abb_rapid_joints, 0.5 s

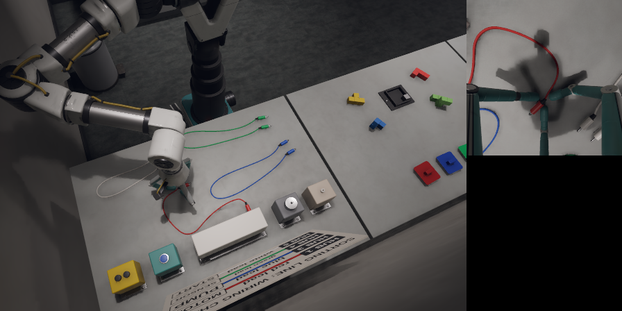R joints 81 70 -90 127 77 -82 -132, 478 -316 -21, 0 0 -100, -99 -17 0, 20, tips 0 -16 167, 14 8 167, -14 8 167. Torso joints 280. Base. Camera 815 -343 910, -36 23 -90, 45 89 5
MoveAbsJ [80.8,70.4,-89.7,127.0,77.2,-82.3,-132.2], vmax, fine, tool0;
g_MoveTo 20.0;
Set_thumb [0.0,-16.2,166.6];
Set_index [14.3,8.5,167.4];
Set_middle [-14.2,8.2,167.1];
Set_torso [279.8];
Set_base [0.0,0.0,0.0];

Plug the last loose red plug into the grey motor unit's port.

MoveAbsJ [80.6,70.4,-89.9,126.8,77.3,-82.2,-132.2], vmax, fine, tool0;
g_MoveTo 11.1;
Set_thumb [0.0,-13.9,167.8];
Set_index [6.5,4.0,167.6];
Set_middle [-12.5,7.2,167.5];
Set_base [-0.1,0.2,0.0];
